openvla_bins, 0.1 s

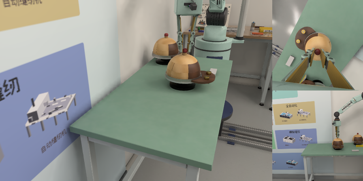R 250 -223 1151, 2 90 43, -100 2 2, 26. Base. Camera 512, -2 -90 -43

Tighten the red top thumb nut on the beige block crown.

128 128 128 127 156 142 0 128 128 128
